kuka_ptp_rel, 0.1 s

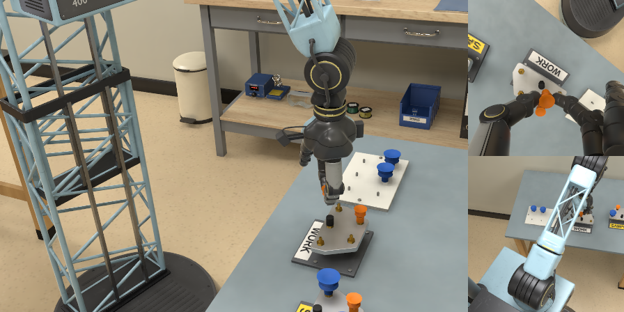R joints 0 63 12 98 -22 24 -114, 699 115 998, -4 3 -100, -77 64 5, 16, tips 0 -20 175, 30 108 171, 0 20 177, -30 99 175. Torso joints 853. Camera 1327 -690 1709, -64 57 -52, 70 71 -8

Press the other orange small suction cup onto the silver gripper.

PTP_REL {A1 1.26, A2 0.30, A3 0.21, A4 -0.74, A5 -0.22, A6 0.55, A7 -1.08}
GRIP(1.9)
